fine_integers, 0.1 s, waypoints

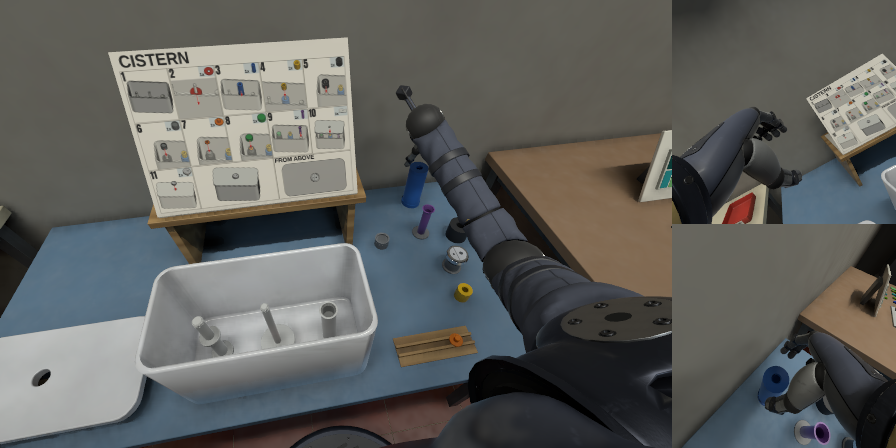R 614 -529 172, 37 0 -93, 1 -100 1, 74, tips 15 2 124, 24 91 125, 7 91 125, -10 40 66, -21 39 59. L 459 311 502, 47 -36 -81, -77 28 -57, 65, tips 15 -7 124, 21 -87 125, 4 -86 125, -12 -87 122, -27 -88 110. Base. Head -26 49. Camera 121 -34 668, 59 -28 -76, -44 -90 0
61371,-52931,17159,30799,146,5943,7374,1464,213,12442,2388,9081,12516,652,9093,12473,-972,4032,6603,-2134,3915,5949,45913,31115,50161,-15453,23425,-8674,6461,1528,-693,12447,2097,-8659,12543,404,-8648,12489,-1245,-8719,12161,-2719,-8814,10953,0,0,0,-4516,8607

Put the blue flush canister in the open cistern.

61711,-52938,16724,30778,-154,5966,7397,1465,191,12440,2387,9096,12515,651,9109,12475,-984,4041,6641,-2073,3918,5929,45846,31054,50197,-15448,23428,-8684,6489,1540,-664,12447,2096,-8701,12551,405,-8660,12545,-1246,-8703,12161,-2754,-9014,10880,1,-1,1,-4490,8611
